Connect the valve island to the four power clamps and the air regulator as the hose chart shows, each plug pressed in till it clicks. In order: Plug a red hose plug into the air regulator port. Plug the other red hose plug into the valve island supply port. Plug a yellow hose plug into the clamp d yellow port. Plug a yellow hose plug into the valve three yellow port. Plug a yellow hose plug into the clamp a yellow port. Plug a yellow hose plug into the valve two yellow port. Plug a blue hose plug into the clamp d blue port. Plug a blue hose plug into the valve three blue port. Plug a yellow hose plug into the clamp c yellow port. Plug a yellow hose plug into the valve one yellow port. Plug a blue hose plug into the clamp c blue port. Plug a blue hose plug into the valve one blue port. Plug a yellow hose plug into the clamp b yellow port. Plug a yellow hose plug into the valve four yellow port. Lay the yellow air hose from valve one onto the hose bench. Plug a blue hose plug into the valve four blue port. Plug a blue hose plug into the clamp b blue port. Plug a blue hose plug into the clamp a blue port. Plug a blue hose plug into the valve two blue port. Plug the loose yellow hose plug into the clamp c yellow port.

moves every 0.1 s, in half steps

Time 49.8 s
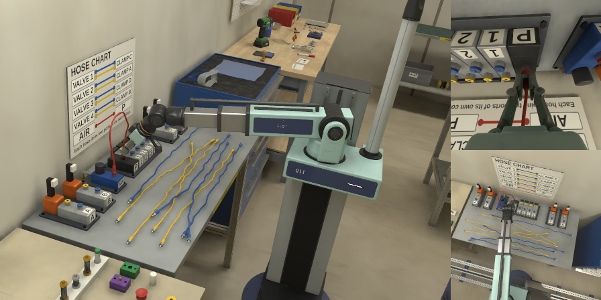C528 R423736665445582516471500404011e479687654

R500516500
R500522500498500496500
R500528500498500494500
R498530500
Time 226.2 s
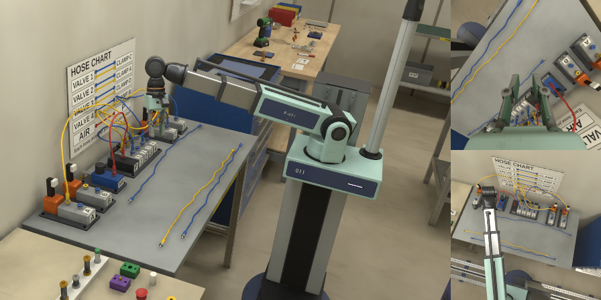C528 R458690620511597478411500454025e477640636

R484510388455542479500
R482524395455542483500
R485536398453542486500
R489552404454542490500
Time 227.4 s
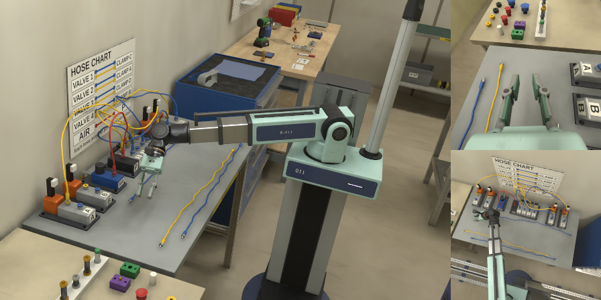C528 R456732583490559420401500513025e486692632

R504580494
R502550498
R500530500500502500500
hold
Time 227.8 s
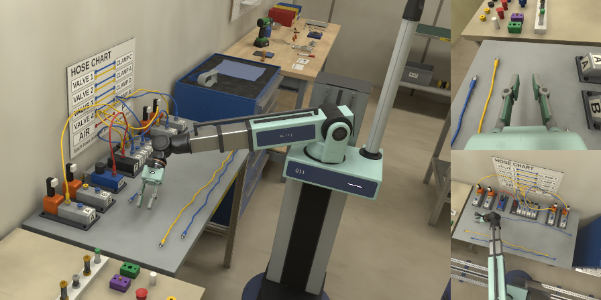C528 R456740582488557419401500515025e487702631

hold
R500502500
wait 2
R506502494
R515502483
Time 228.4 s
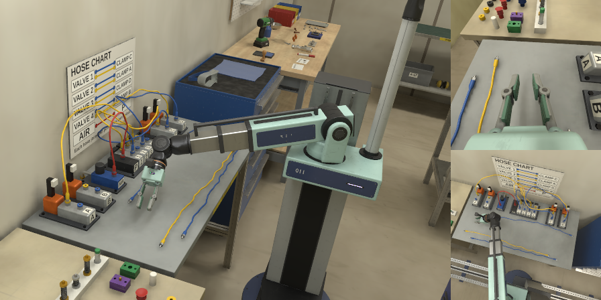C528 R457741582488558419401500515025e488702631

R533506463500502500500
R550508442500504500500
R564512428
R569516420500504500500
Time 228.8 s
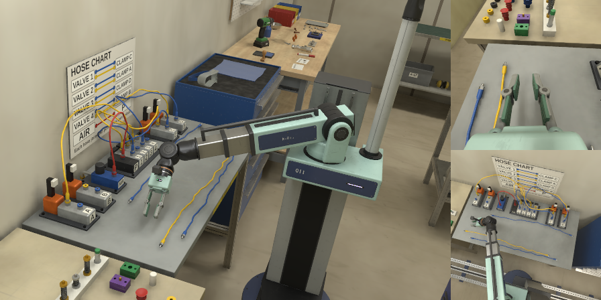C528 R465742573486558419401500517025e495703625

R567524420500504500500
R561532422500504500500
R550540432500504500500
R536546445
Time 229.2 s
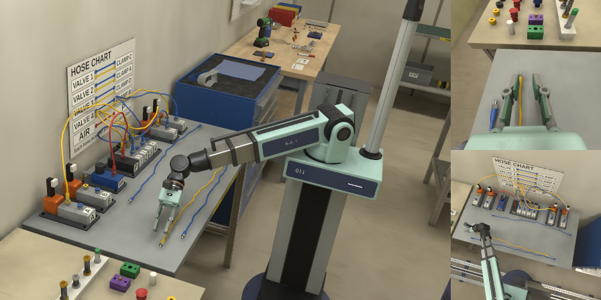C528 R474748560484558420402500519025e505707614

R523546465
R511538480
R504526492
R502516496
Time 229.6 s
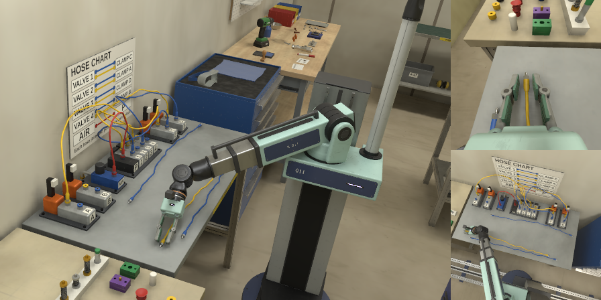C528 R476754557484558420402500520025e508712610

hold
hold
hold
R500500500500500500475
hold
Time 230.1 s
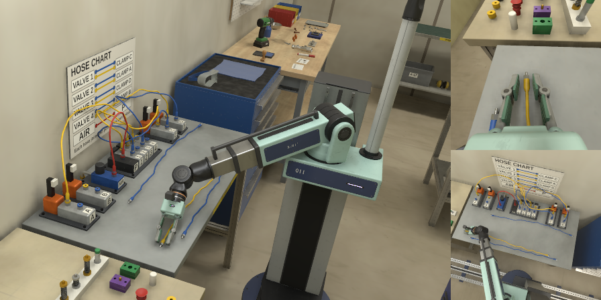C528 R476754556484558420402500520023e508713610

hold
hold
hold
R500492500
R500480502502498500500
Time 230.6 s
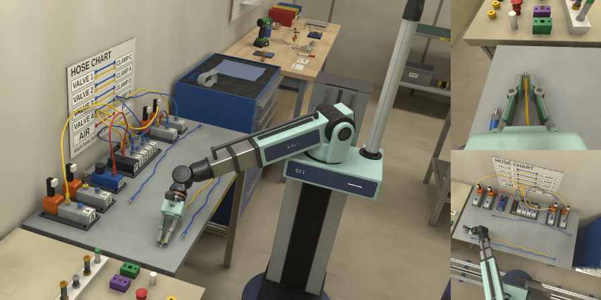C528 R476754556484558420402500520011e508713610

R498448502508492498500
R496414504514486498500
R490382510526476497500
R487362516534470497500
